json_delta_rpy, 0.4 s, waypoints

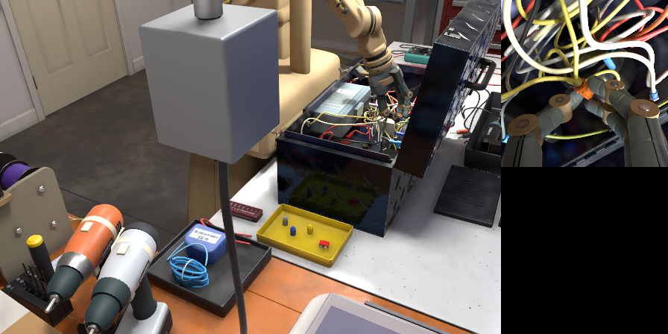R 17 425 145, -20 36 -91, -88 35 33, 1, tips 0 -9 122, 10 8 124, -10 6 123. Camera 991 668 647, -70 -46 -54, -52 85 -5

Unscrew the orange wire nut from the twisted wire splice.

{"arm": {"position": {"x": 0.3, "y": 1.6, "z": -1.4}, "rotation": {"roll": 0.5, "pitch": 16.6, "yaw": 0.9}, "grip": 0.00, "thumb": {"thumb_x": 0.0, "thumb_y": 5.4, "thumb_z": -2.0}, "index": {"index_x": 0.0, "index_y": -7.0, "index_z": -3.0}, "middle": {"middle_x": 0.0, "middle_y": -1.2, "middle_z": -0.6}}}
